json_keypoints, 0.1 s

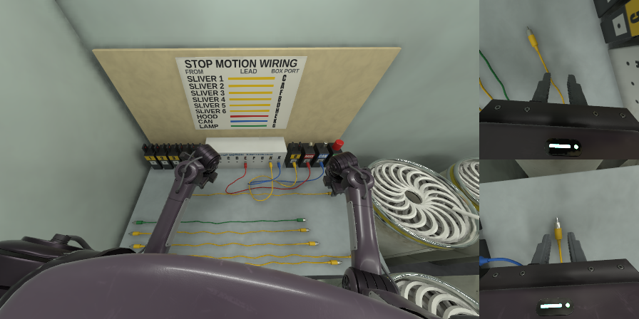R 520 -332 40, 4 -26 -96, -98 -18 1, 28. L 440 222 80, 7 25 -97, 96 -29 -1, 28. Base. Head 10 52. Camera 129 13 680, 60 11 -79, 17 -98 0
{"right": {"points": [515.4, -300.9, 155.5, 543.9, -328.0, 39.6, 496.5, -336.5, 40.0]}, "left": {"points": [431.8, 192.5, 196.1, 463.2, 215.3, 80.0, 417.1, 229.1, 80.3]}, "base": [0.0, 0.0, 0.000], "head": [0.175, 0.906]}

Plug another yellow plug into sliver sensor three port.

{"right": {"points": [515.1, -301.2, 155.6, 543.7, -328.2, 39.7, 496.3, -336.8, 40.0]}, "left": {"points": [424.5, 215.2, 184.6, 452.0, 242.4, 68.4, 404.3, 249.3, 68.8]}, "base": [-0.2, 0.0, 0.000]}
